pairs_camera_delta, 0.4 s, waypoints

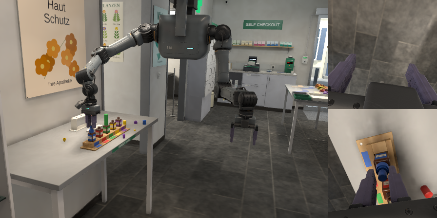R -414 96 1511, -3 97 24, -92 -12 37, 25. L 385 155 1292, -3 97 24, -96 -10 27, 94. Base. Camera 1473, 3 -97 -24

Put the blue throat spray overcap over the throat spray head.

R: position x=+13 y=-30 z=+13 rotation rx=+0.2 ry=+0.4 rz=+0.1 grip=+12 | L: position x=+0 y=-1 z=+0 | base forward=+0 left=+0 turn_left=+0.0
